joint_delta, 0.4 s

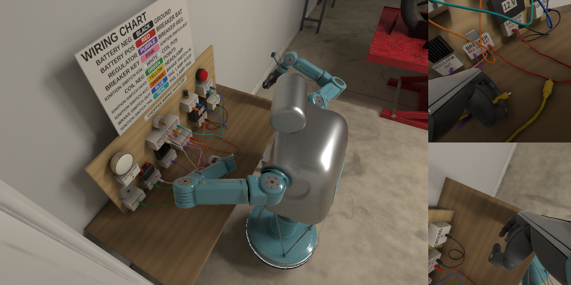R joints 146 116 -116 113 -81 86 -71, 393 -457 967, 44 80 -41, 9 -49 -87, 10, tips 17 29 107, 18 65 108, 7 43 74. L joints 102 33 -124 133 -157 66 -56, 416 64 806, -2 -26 -96, -100 8 0, 1, tips 18 -35 106, 19 -56 108, 7 -45 63. Torso joints 229. Base. Camera 15 678 1927, 35 -52 -78, -87 -49 -6

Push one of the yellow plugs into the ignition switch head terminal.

R502499509501504507503501t501499500i500500500m500500499 L576490550532719504502499t500494497i501507497m500500500 T495
